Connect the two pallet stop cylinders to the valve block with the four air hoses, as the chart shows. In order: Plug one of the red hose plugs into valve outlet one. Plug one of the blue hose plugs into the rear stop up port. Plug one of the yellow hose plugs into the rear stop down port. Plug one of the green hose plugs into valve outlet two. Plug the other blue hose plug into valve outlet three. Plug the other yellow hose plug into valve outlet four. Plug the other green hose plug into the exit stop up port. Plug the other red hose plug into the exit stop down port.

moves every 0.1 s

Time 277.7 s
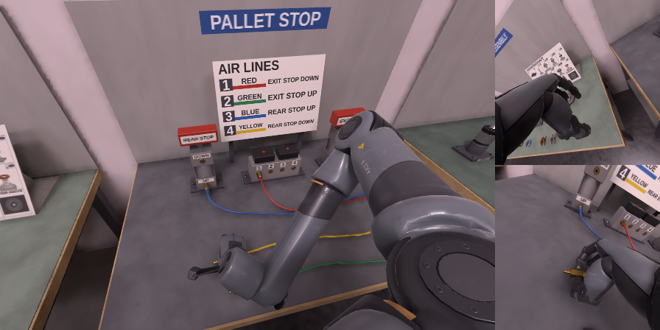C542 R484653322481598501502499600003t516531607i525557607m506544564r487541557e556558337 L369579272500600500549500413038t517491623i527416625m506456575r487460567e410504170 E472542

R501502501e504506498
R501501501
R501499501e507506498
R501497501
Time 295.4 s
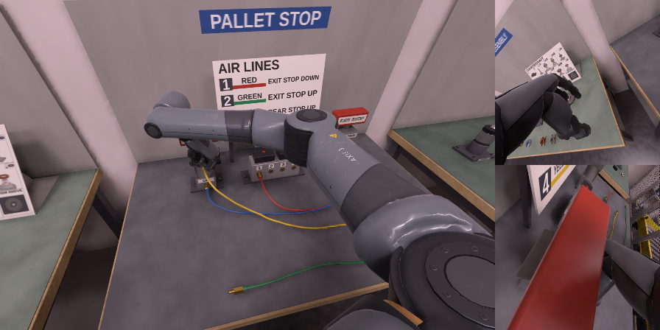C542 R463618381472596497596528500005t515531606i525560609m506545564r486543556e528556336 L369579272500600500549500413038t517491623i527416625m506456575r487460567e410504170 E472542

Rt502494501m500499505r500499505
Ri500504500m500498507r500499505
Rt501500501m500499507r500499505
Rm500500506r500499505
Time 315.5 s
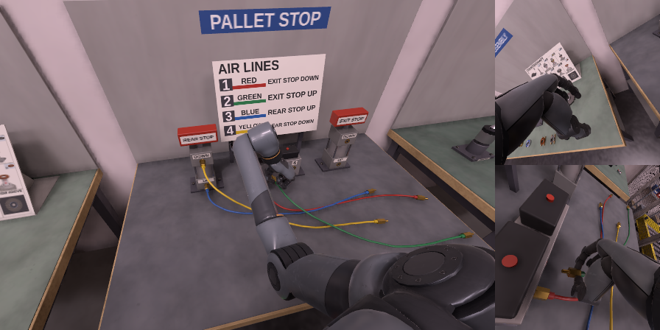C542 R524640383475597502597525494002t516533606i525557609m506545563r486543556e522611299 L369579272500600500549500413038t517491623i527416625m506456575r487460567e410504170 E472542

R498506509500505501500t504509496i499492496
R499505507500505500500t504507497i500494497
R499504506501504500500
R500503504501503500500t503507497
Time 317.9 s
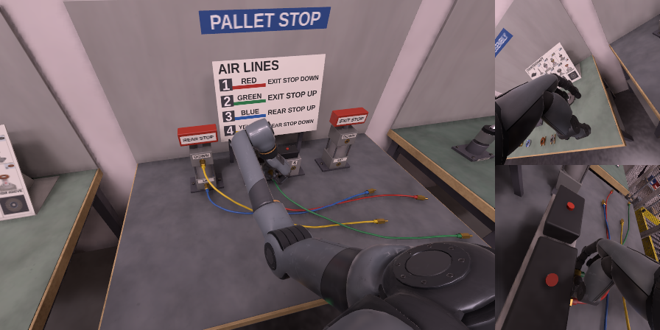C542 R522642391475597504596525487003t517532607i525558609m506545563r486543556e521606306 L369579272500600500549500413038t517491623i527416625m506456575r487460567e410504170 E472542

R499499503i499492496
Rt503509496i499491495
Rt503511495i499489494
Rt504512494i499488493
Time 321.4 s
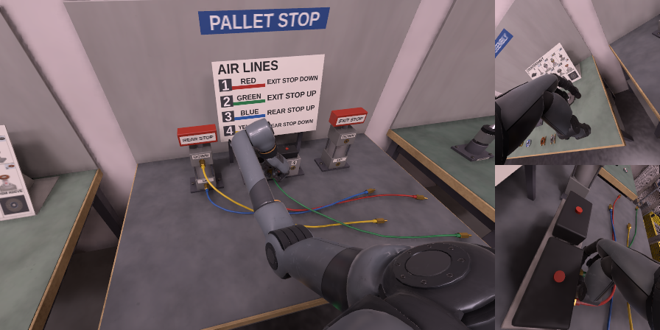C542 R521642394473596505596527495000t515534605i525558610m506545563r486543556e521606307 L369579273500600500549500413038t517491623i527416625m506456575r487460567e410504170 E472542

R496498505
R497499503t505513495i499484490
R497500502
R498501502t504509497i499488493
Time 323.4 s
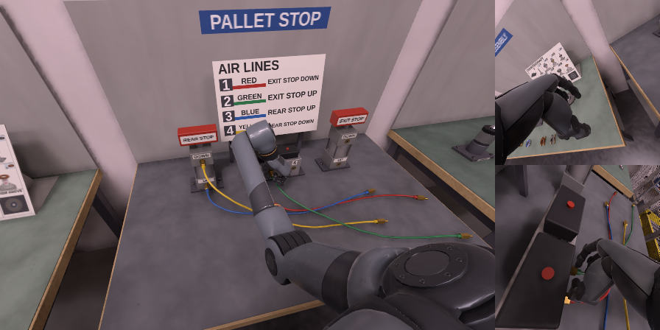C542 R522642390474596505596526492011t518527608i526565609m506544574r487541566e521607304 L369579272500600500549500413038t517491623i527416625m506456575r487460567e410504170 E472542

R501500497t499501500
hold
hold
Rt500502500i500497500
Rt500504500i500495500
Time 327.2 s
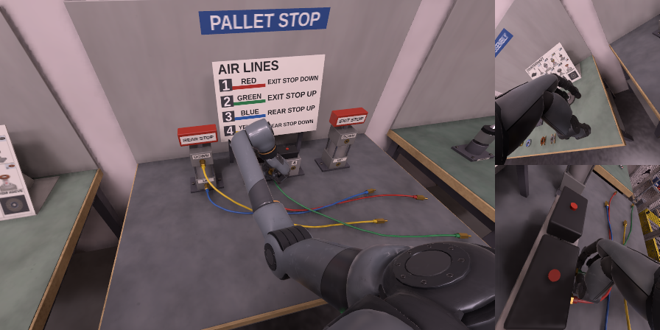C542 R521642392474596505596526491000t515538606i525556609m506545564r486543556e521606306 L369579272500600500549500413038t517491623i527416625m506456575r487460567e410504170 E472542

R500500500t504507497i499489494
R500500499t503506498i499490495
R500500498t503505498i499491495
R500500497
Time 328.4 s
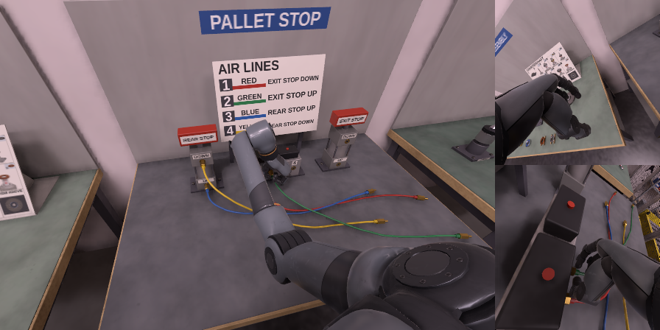C542 R522642391474596505596526492007t517529608i525564609m506544573r487540565e521607304 L369579272501600500549500413038t517491623i527416625m506456575r487460567e411504170 E472542

hold
Rt500497500i500502500r500500501
Rt500496500i501504500
Rt500496500
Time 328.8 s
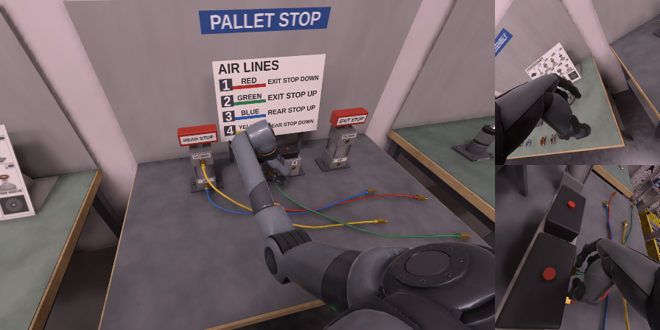C542 R522642391474596505596526492012t517527608i526566609m506544575r487540567e521607305 L369579272500600500549500413038t517491623i527416625m506456575r487460567e410504170 E472542

hold
R500499500
hold
hold
R500499498
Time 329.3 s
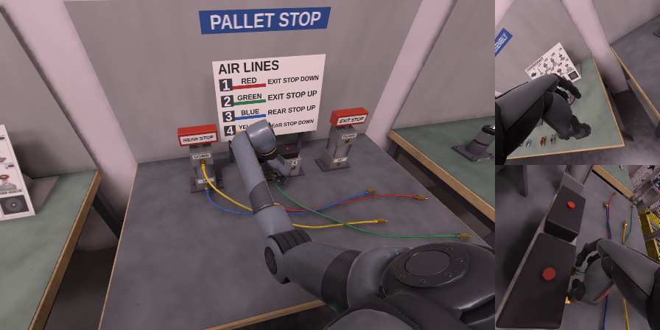C542 R522642391474596505596526492014t517525608i526567609m506544575r487540567e521607305 L369579272500600500549500413038t517491623i527416625m506456575r487460567e410504170 E472542

R500498497
R501496496500499500500
R501494496500498500500t500499500i500501500
R502492494500498500500
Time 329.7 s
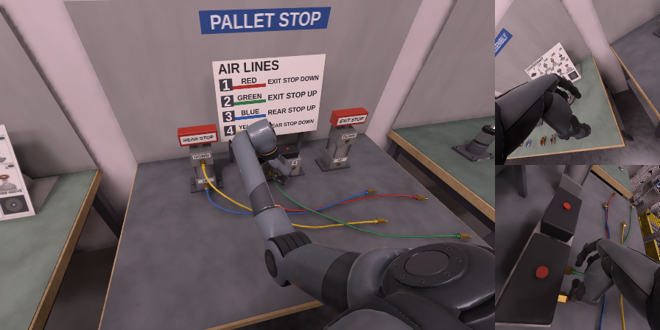C542 R522640389474596505596526493014t517525608i526568609m506544575r487540567e521608303 L369579272500600500549500413038t517491623i527416625m506456575r487460567e410504170 E472542

R502491492500498500500
R502489491500497500500
R502487490500496500500
R502488491500494499500
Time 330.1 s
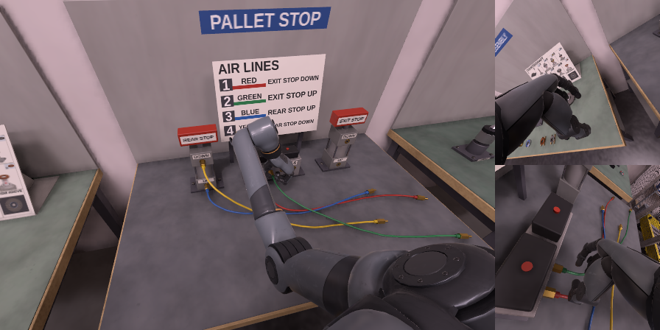C542 R523636385474596504596527498015t517524608i526568609m506544575r487540567e522610301 L369579272500600500549500413038t517491623i527416625m506456575r487460567e410504170 E472542

R502489493500492499500
R502489493501491499500
R502489493501490499500
R503489492501488499500
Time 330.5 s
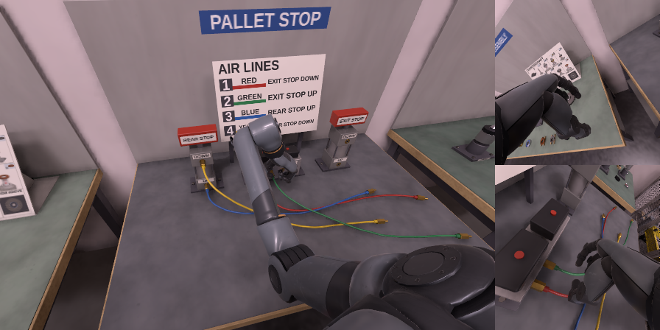C542 R524631382475597501596525511015t517524608i526568609m506544575r487540567e523612298 L369579272500600500549500413038t517491623i527416625m506456575r487460567e410504170 E472542

R503487493501487498500
R503487493501487498500
R502488492502486498500
R501489492502485498500
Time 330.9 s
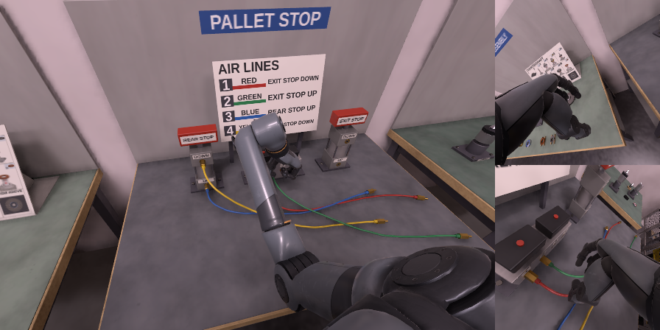C542 R525625379478597499593521531015t517524608i526568609m506544575r487540567e527615295 L369579272500600500549500413038t517491623i527416625m506456575r487460567e410504170 E472542

R501488493502484498500
R501488494501483499500
R502489493501483498500
R502489493502484498500
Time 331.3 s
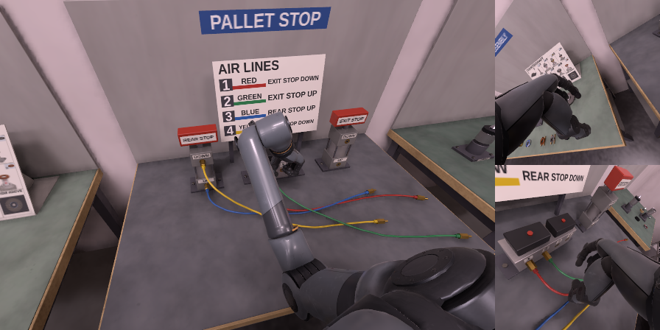C542 R526620376481598496582518554015t517524608i526568609m506544575r487540567e531617292 L369579272500600500549500413038t517491623i527416625m506456575r487460567e410504170 E472542

R501488493502484498500
R501488493502483499500
R502488493502483499500
R502488493502483499500
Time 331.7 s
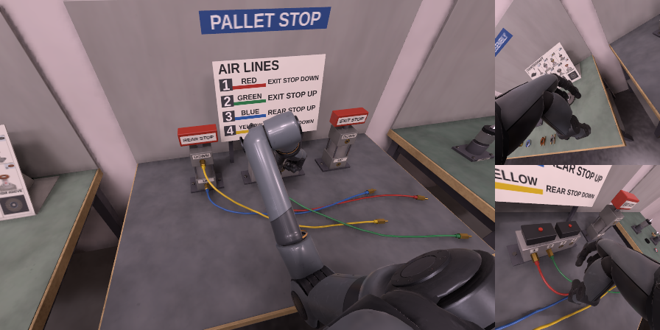C542 R527615373485599495566514574015t517524608i526568609m506544575r487540567e535619290 L369579272500600500549500413038t517491623i527416625m506456575r487460567e410504170 E472542

R502488493501483499500
R502488493501483499500
R503489493502484500500
R502488493502484500500e515501500
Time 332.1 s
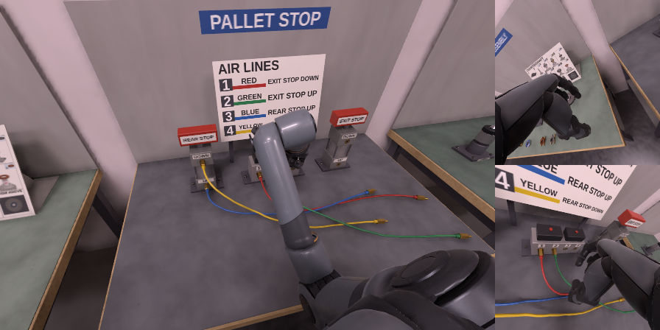C542 R529610370488599494545511589015t517524608i526568609m506544575r487540567e539620288 L369579272500600500549500413038t517491623i527416625m506456575r487460567e410504170 E472542

R502488493502483500500e522500503
R502489493501483499500e525499503
R501489492501483499500e524498503
R501489492502483500500
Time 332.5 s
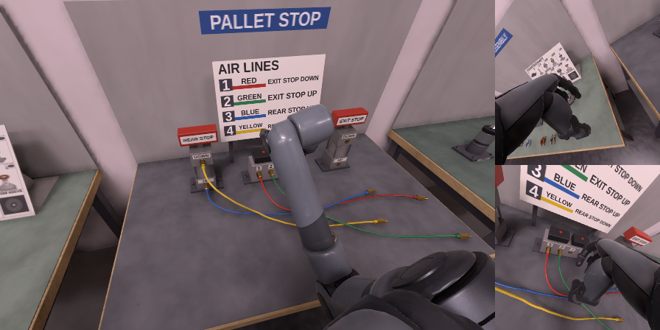C542 R529605367491599494520508598015t517524608i526568609m506544575r487540567e549619289 L369579272500600500549500413038t517491623i527416625m506456575r487460567e410504170 E472542

R501489493502483500500
R501489494501483500500
R502489494501483500500
R502489494502484500500
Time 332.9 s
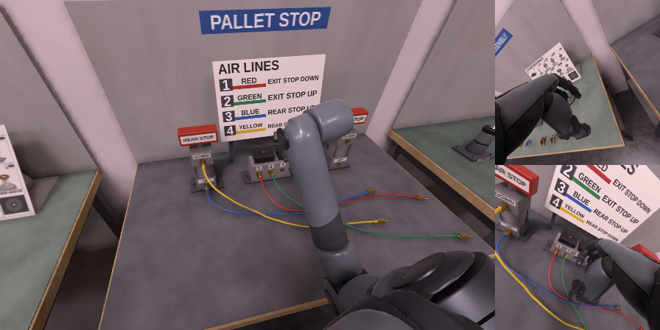C542 R530601365493600494497506600015t517524608i526568609m506544575r487540567e552619290 L369579272500600500549500413038t517491623i527416625m506456575r487460567e410504170 E472542

R502489494502484499500
R502489494501483499500e509497505
R501490494501483500500e515495505
R501491494501483500500e518495504
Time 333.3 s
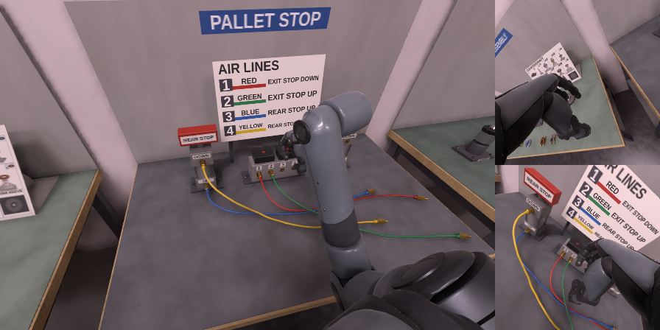C542 R531595362496600495469503595015t517524608i526568609m506544575r487540567e557618292 L369579272500600500549500413038t517491623i527416625m506456575r487460567e410504170 E472542

R502491494502484500500e518495505
R502491495502485500500e517494505
R502491495501485500500e514493505
R501491496501486500500e512493505
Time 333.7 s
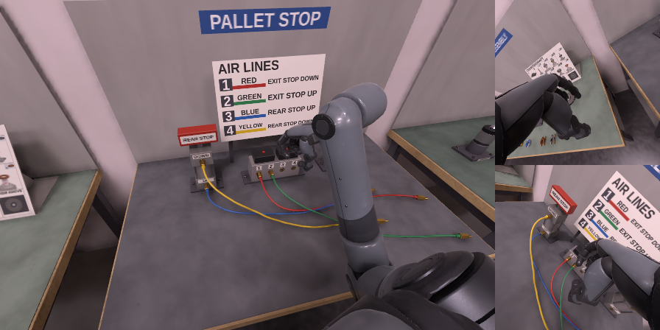C542 R531591360497600497447501585015t517524608i526568609m506544575r487540567e564615294 L369579272500600500549500413038t517491623i527416625m506456575r487460567e410504170 E472542

R501492496501488500500e512494504
R500493496501489500500e514493503
R500494496501489500500e517492502
R501495497501490500500e515493502
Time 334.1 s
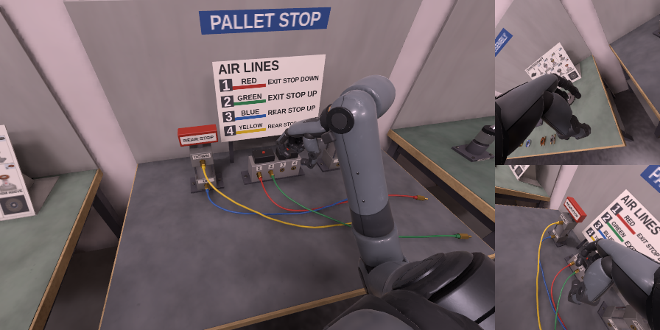C542 R531588358498600498432500574015t517524608i526568609m506544575r487540567e570612296 L369579272500600500549500413038t517491623i527416625m506456575r487460567e410504170 E472542

R501496498501491500500e511494503
R500496498501492500500e509494502
R500496498501493500500e509494502
R500497498500494500500e509494501
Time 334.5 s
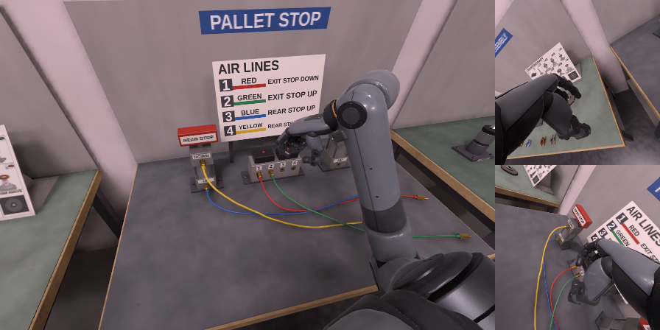C542 R531586358499600500424499565015t517524608i526568609m506544575r487540567e575609296 L369579272500600500549500413038t517491623i527416625m506456575r487460567e410504170 E472542

R500498499500495500500e509494501
R501498499500496500500e509495500
R501499499500497500500e510495499
R501499499500498500500e510495499
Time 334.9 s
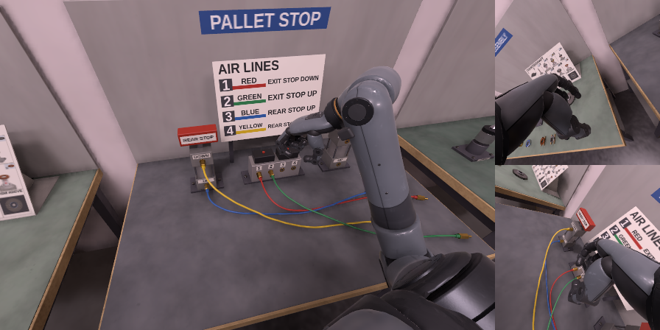C542 R531586357499600500420500559015t517524608i526568609m506544575r487540567e579607296 L369579272500600500549500413038t517491623i527416625m506456575r487460567e410504170 E472542

hold
R500499500e505497499
hold
hold
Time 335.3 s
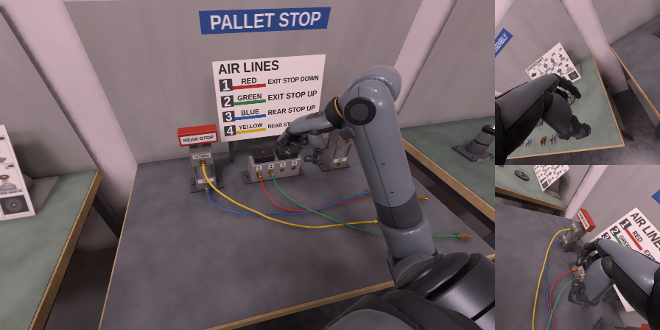C542 R531585357499600500419500559015t517524608i526568609m506544575r487540567e582605296 L369579272500600500549500413038t517491623i527416625m506456575r487460567e410504170 E472542

hold
B500500499
B500500495
B499500488
B498500481
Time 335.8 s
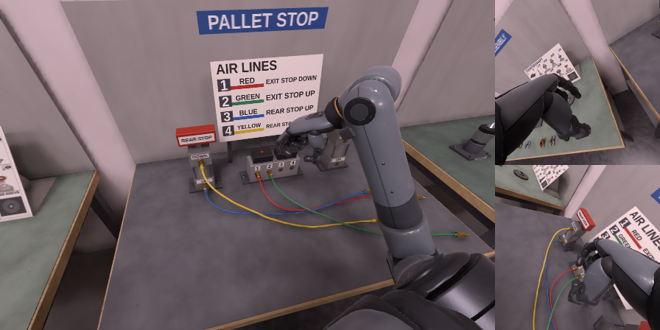C542 R531585357499600500419500559015t517524608i526568609m506544575r487540567e582605296 L369579272501600500549500413038t517491623i527416625m506456575r487460567e410504170 E472542

B498500475
R502500500 Le504493505 B498500470
L500500501 B497500465
L500500501 B497500459
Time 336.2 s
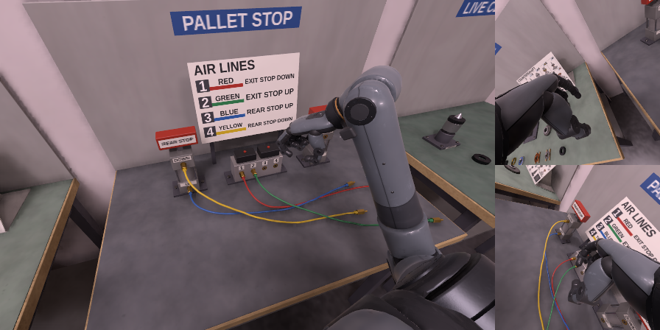C542 R532585357499600500419500559015t517524608i526568609m506544575r487540567e582605296 L369579273501600500549500413038t517491623i527416625m506456575r487460567e411503171 E472542

B497500454
B496500449
B495500445
R501499499 L501499500 B495500441
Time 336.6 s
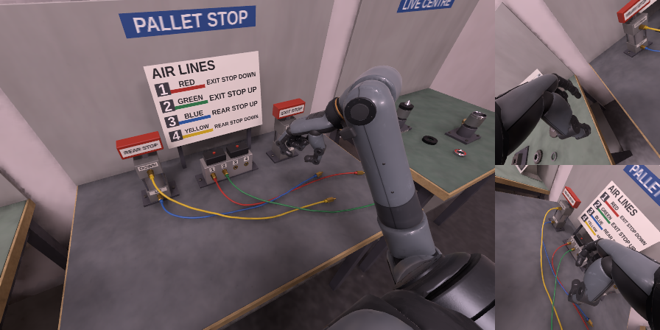C542 R532585357499600500419500559015t517524608i526568609m506544575r487540567e582605296 L369579273501600500549500413038t517491623i527416625m506456575r487460567e411503171 E472542

B495500436
R501500500 B495500432
L500500501 B494500428
B494500426
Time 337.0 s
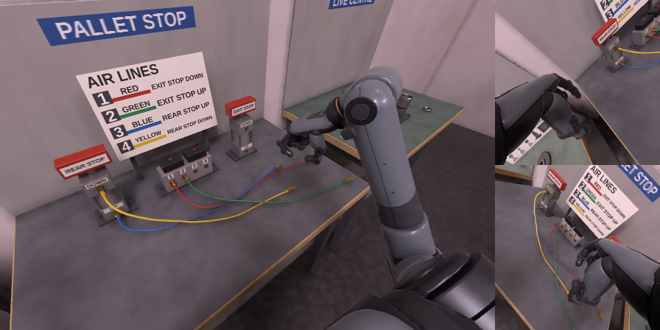C542 R532585357499600500419500559015t517524608i526568609m506544575r487540567e582605296 L369579273501600500549500413038t517491623i527416625m506456575r487460567e411503171 E472542

B494500422
Le498503498 B494501420
B493501417
B493501416
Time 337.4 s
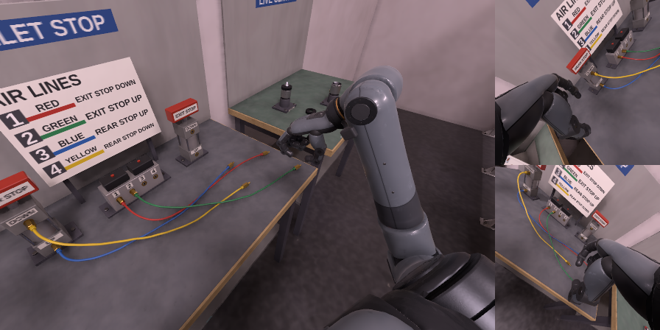C542 R532585357499600500419500559015t517524608i526568609m506544575r487540567e582605296 L369579273500600500549500413038t517491623i527416625m506456575r487460567e410504170 E472542

B493501415
L501500500 B493501415
B493501415
B494501415
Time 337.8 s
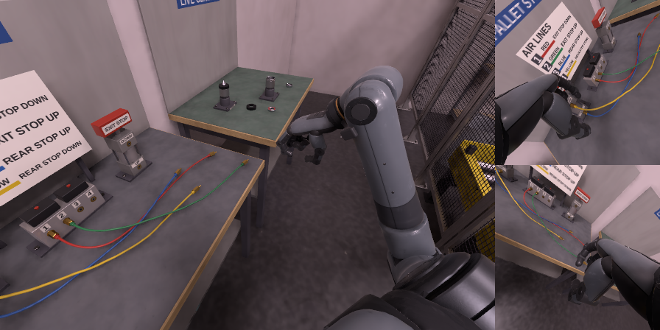C542 R532585357499600500419500559015t517524608i526568609m506544575r487540567e582605296 L369579273500600500549500413038t517491623i527416625m506456575r487460567e410504171 E472542

B494501415
B493501416
B493501418
B494501420
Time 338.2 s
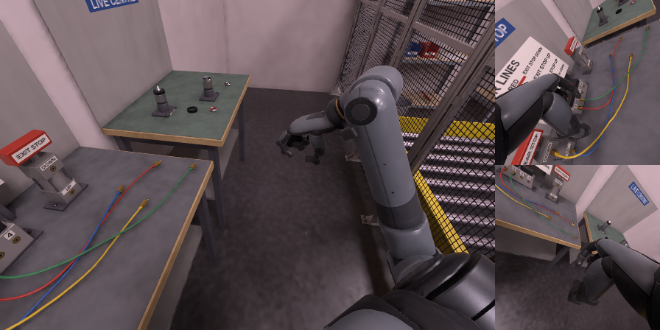C542 R532586357499600500419500559015t517524608i526568609m506544575r487540567e582605296 L369579273500600500549500413038t517491623i527416625m506456575r487460567e410504171 E472542

L500500499 B494501423
B494501426
B494501429
B495501432
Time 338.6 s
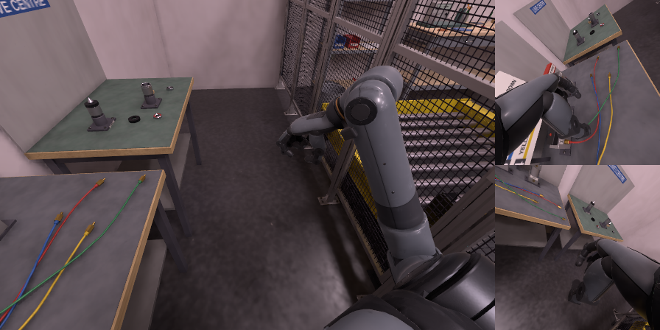C542 R532585357499600500419500559015t517524608i526568609m506544575r487540567e582605296 L369579273500600500549500413038t517491623i527416625m506456575r487460567e410504171 E472542

B495501436
B496501440
L499500499 B496501445
B496501449
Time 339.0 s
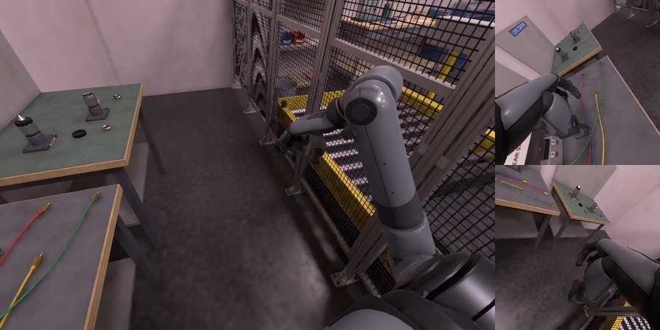C542 R532585357499600500419500559015t517524608i526568609m506544575r487540567e582605296 L369579273500600500549500413038t517491623i527416625m506456575r487460567e410503171 E472542

B496501454
R499500499 B497501460
B498501465
B498501470
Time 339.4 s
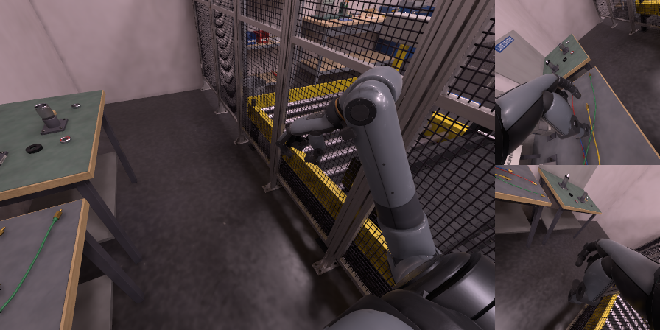C542 R532586357499600500419499559015t517524608i526568609m506544575r487540567e581605296 L369579273500600500549500413038t517491623i527416625m506456575r487460567e410503171 E472542

B498501475
L500500499e503497502 B499500482
R499499500 L500500498e499504497 B499500488
B500500493
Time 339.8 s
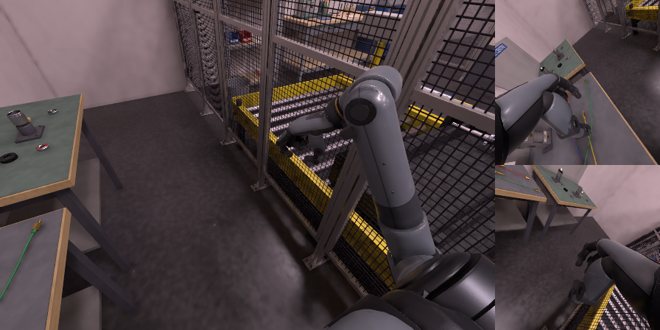C542 R531585357499600500419499559015t517524608i526568609m506544575r487540567e581605296 L369579272500600500549500413038t517491623i527416625m506456575r487460567e410504170 E472542

B502500498
B507500500
B514500500
B521500498
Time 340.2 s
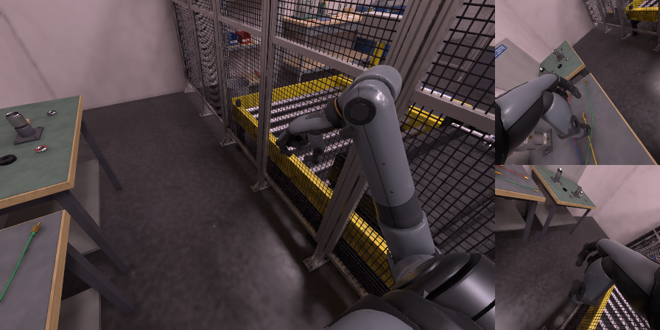C542 R531585357499600500419499559015t517524608i526568609m506544575r487540567e581605297 L369579273500600500549500413038t517491623i527416625m506456575r487460567e410504171 E472542

B528500496
B536500495
B542500495
B548500496
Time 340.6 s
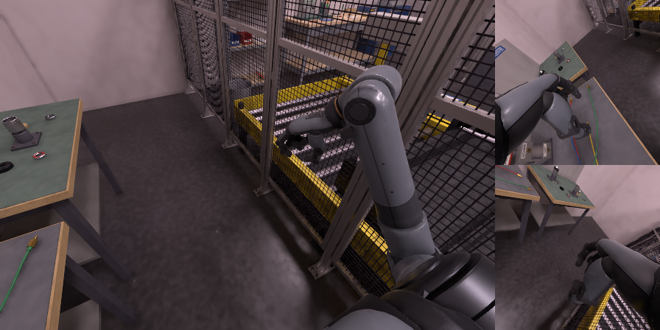C542 R531585357499600500419499559015t517524608i526568609m506544575r487540567e581605297 L369579273500600500549500413038t517491623i527416625m506456575r487460567e410504170 E472542

B553500496
B558500496
B561499496
B565499496
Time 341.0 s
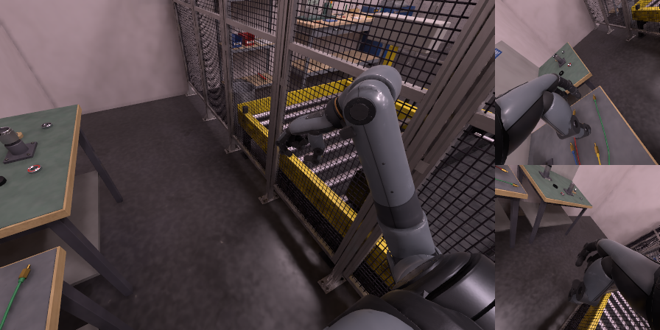C542 R531585357499600500419499559015t517524608i526568609m506544575r487540567e582605297 L369579272500600500549500413038t517491623i527416625m506456575r487460567e410504170 E472542

B568499497
B569499499
B570499498
B571499499
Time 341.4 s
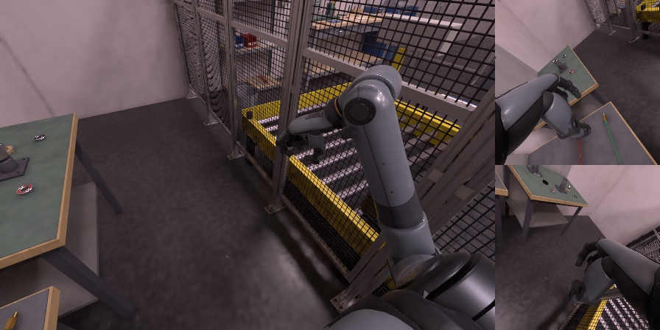C542 R531585357499600500419500559015t517524608i526568609m506544575r487540567e582605296 L369579272500600500549500413038t517491623i527416625m506456575r487460567e410504170 E472542

B570500500
B569500500
B567500499
B564500499
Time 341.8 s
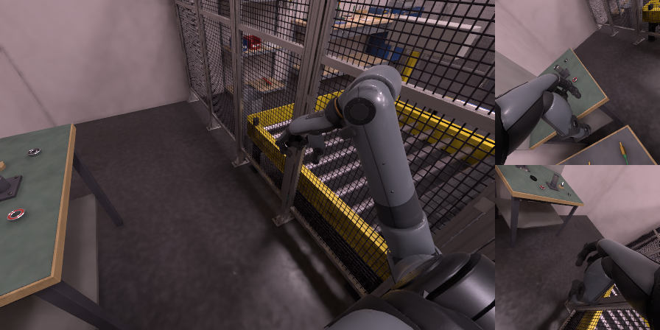C542 R531585357499600500419500559015t517524608i526568609m506544575r487540567e582605296 L369579272500600500549500413038t517491623i527416625m506456575r487460567e410504170 E472542

B561500499
B556500499
B551500499
B545500499
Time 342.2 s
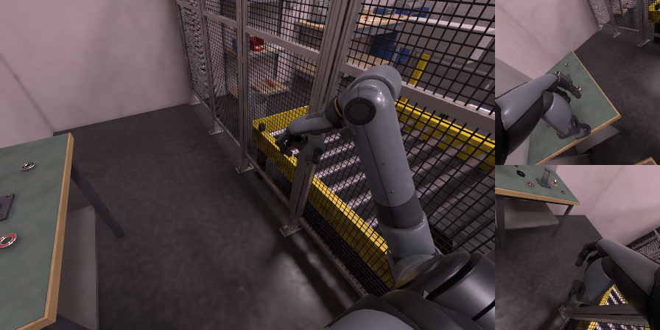C542 R531585357499600499419500559015t517524608i526568609m506544575r487540567e582605296 L369579272501600500549500413038t517491623i527416625m506456575r487460567e410504169 E472542

B540500499
B533500500
B526500500
B519500500
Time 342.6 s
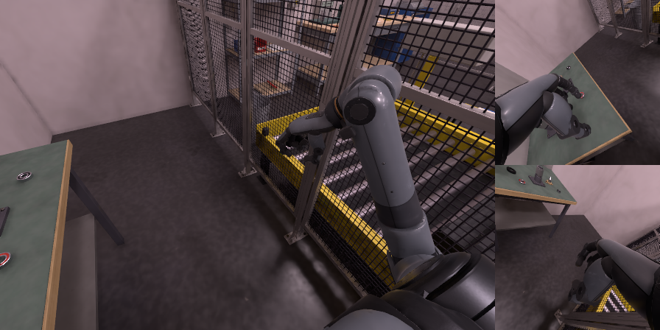C542 R531585357499600499419500559015t517524608i526568609m506544575r487540567e582605296 L369579272501600500549500413038t517491623i527416625m506456575r487460567e410504169 E472542

B512500500
B505500501
B501500504
B500500511
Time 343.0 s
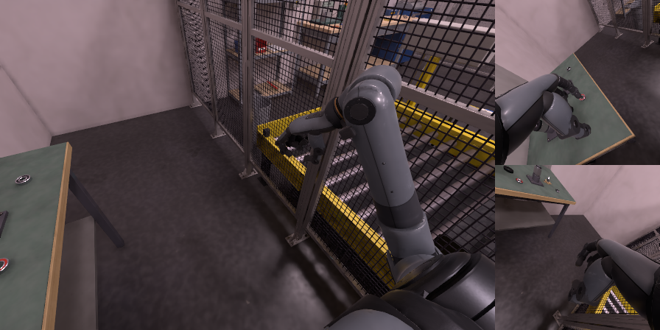C542 R531585357499600500419500559015t517524608i526568609m506544575r487540567e582605296 L369579272500600500549500413038t517491623i527416625m506456575r487460567e410504170 E472542

B501500519
B501500527
L498500500e507490506 B502500534
R499500500 L499500499 B502500540
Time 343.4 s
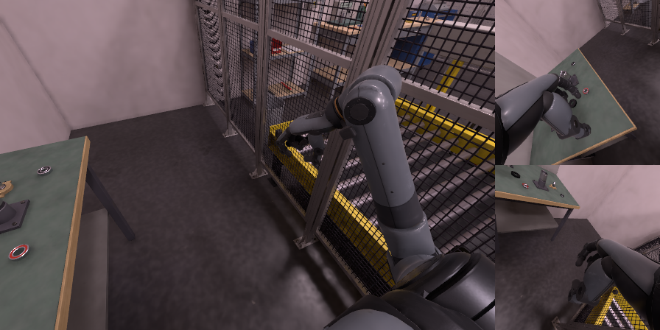C542 R531585357499600500419500559015t517524608i526568609m506544575r487540567e582605296 L369579272501600500549500413038t517491623i527416625m506456575r487460567e411503171 E472542

B503500545
B503500550
R499500500 L499500499 B503500556
R498500500 B503500562
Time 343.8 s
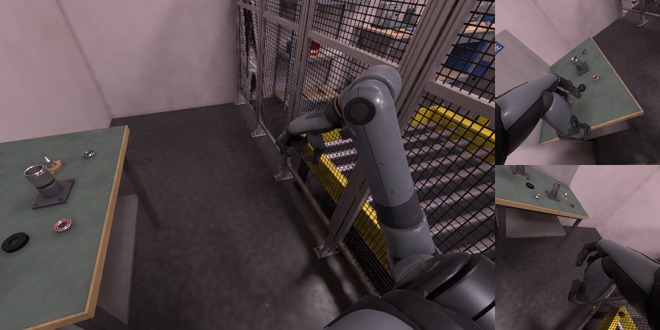C542 R531585357499600500419500559015t517524608i526568609m506544575r487540567e581605296 L369579272500600500549500413038t517491623i527416625m506456575r487460567e412502171 E472542

B504500566
R500499499501499500500 B504500570
R500500500 B504500574
R500500500500500500500 L500500499e503497502 B504500578
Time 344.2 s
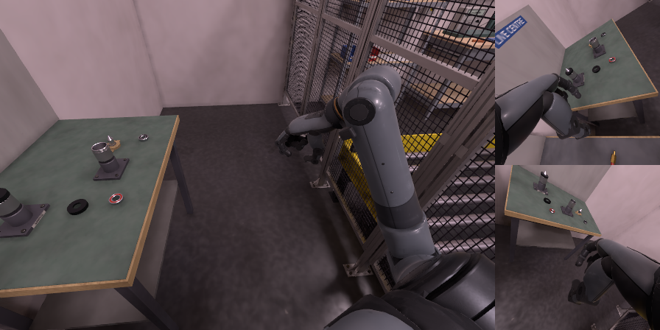C542 R531585357499600500419499558015t517524608i526568609m506544575r487540567e582605296 L369579272500600500549500413038t517491623i527416625m506456575r487460567e412502171 E472542

B505500580
B505500582
B505500583
B505500584
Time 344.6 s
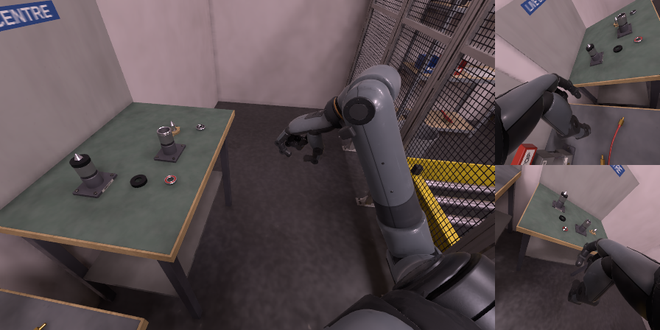C542 R531585357499600500419499558015t517524608i526568609m506544575r487540567e582605296 L369579272500600500549500413038t517491623i527416625m506456575r487460567e413501172 E472542

B505500584
B505500584
B504500582
B504500580
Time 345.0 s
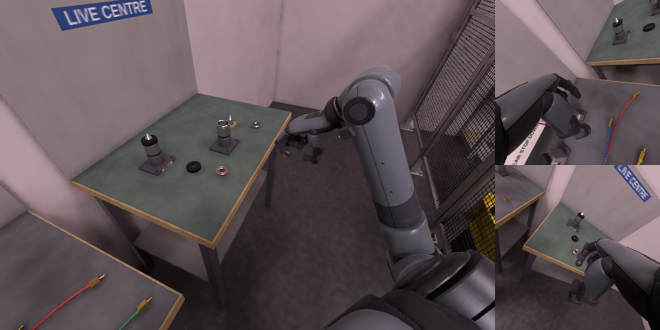C542 R531585357499600500419499558015t517524608i526568609m506544575r487540567e582605296 L369579272501600500549500413038t517491623i527416625m506456575r487460567e413501172 E472542

B505500577
B505500574
B504500570
B504500567
